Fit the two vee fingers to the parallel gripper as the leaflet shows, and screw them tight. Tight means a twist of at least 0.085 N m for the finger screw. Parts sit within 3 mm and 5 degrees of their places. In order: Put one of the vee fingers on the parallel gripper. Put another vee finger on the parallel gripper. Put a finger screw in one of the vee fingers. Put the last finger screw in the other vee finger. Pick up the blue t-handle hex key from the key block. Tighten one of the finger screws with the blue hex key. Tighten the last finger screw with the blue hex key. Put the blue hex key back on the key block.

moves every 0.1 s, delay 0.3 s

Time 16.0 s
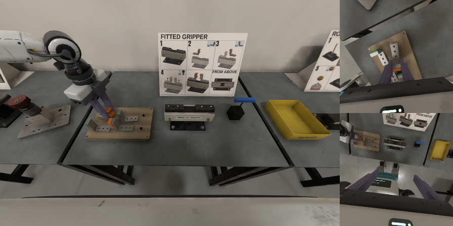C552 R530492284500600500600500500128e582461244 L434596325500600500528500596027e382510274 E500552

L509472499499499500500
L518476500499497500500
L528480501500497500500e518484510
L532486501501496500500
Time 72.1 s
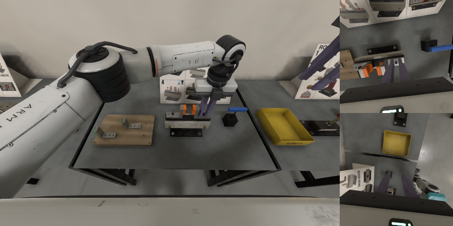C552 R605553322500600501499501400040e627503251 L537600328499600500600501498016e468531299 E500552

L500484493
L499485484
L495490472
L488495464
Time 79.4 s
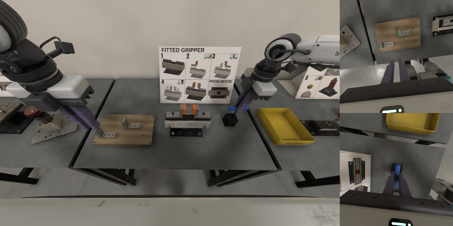C552 R577599334500600500498500400015e619514274 L437578298499600500600501498016e372526265 E500552

R500476500
R500478499
R500484500
R500490500
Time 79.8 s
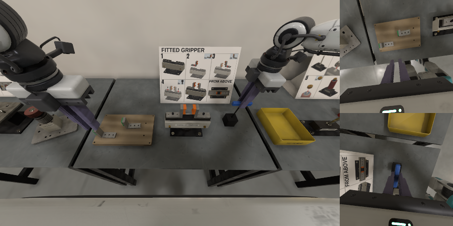C552 R577589334500600500498500400015e619511272 L437578298499600500600501498016e372526265 E500552

R499495500
hold
hold
hold
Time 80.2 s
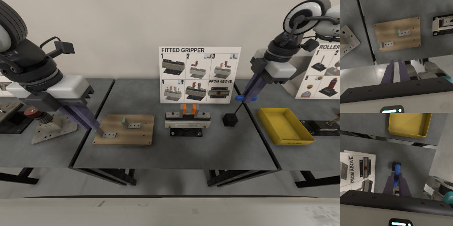C552 R577583334500600500498500400015e619509272 L437578298499600500600501498016e372526265 E500552

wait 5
R498495499500498500500
R494490497500496500500
R489483495501493500500
R485478493500490500500
R481479491500487500500
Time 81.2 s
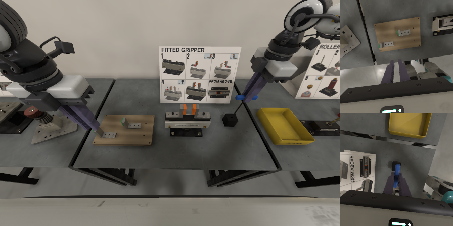C552 R577582334500600500500500400015e619509272 L437578298499600500600501498016e372526265 E500552

R477483489500486500500
R475487487499485500500e492490502
R472489485499484500500
R470491484500484500500
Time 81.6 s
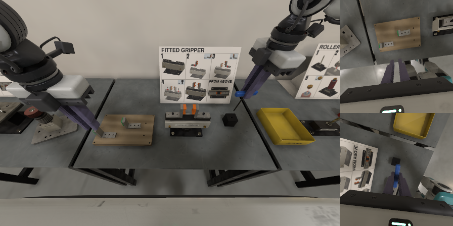C552 R569573331500600501517501401015e617505272 L437578298499600500600501498016e372526265 E500552

R468493484500483501500
R468494485500482501500
R468495487499482500500
R469497490499483500500e484491511
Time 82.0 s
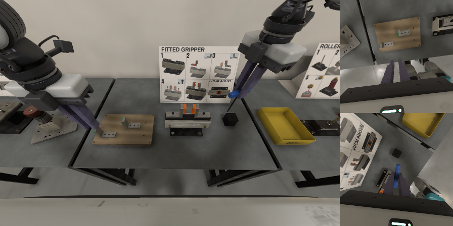C552 R558568325501600501537500407015e614501273 L437577298499600500600501498016e372526265 E500552

R470499493500483500500
R471499494500483501500
R471500495500483501500
R470500497500483500500
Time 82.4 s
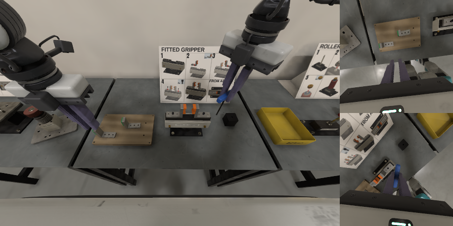C552 R543566319500600500563500422015e605498279 L437578298499600500600501498016e372526265 E500552

R470500498500483500500
R471500498500483501500e479497511
R472500499500483501500
R473501500500484500500
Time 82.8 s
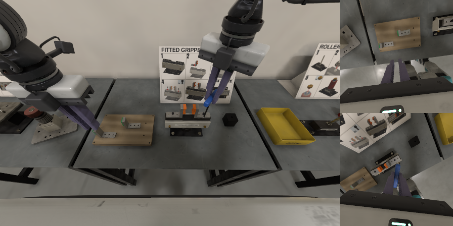C552 R530566317500600500581500442015e596497285 L437578298499600500600501498016e372526265 E500552

R473502501500483500500
R473502504500482500500
R473502506500482501500
R474503509501481501500
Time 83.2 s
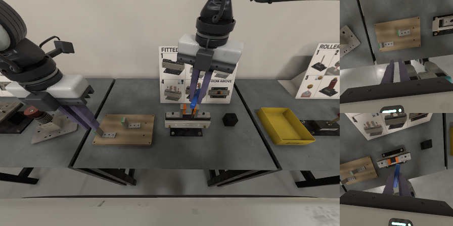C552 R519566316500600500592500461015e589497289 L437578298499600500600501498016e372526265 E500552

R477505512501482500500
R484506515500489500500
R491508517500496500500e488504505
R497507516
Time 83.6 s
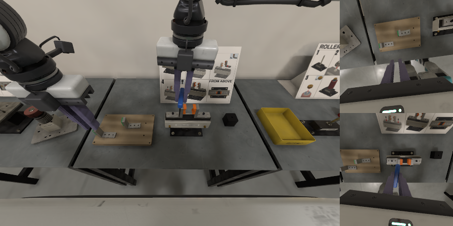C552 R508568319500600500599500488015e579499294 L437578298499600500600501498016e372526265 E500552

R500506513
R501504508
hold
L500500500
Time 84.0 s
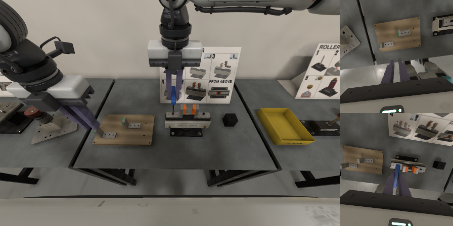C552 R503571326500600500600500499015e572502297 L437578298499600500600501498016e372527265 E500552

hold
hold
hold
hold
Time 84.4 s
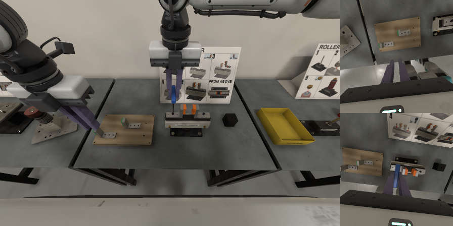C552 R503572328500600500600500498015e572503297 L437578298499600500600501498016e372527265 E500552

hold
hold
R499501499
R499502499
R499503499
R500503499
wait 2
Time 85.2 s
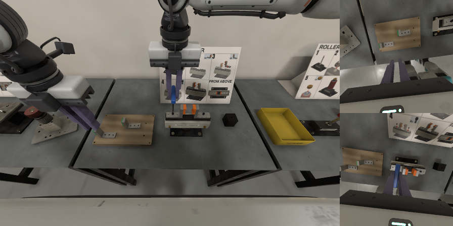C552 R503572327500600500600500498015e572503298 L437578298499600500600501498016e372527265 E500552

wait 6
R500501500
R500502500
R500503500
R500503500
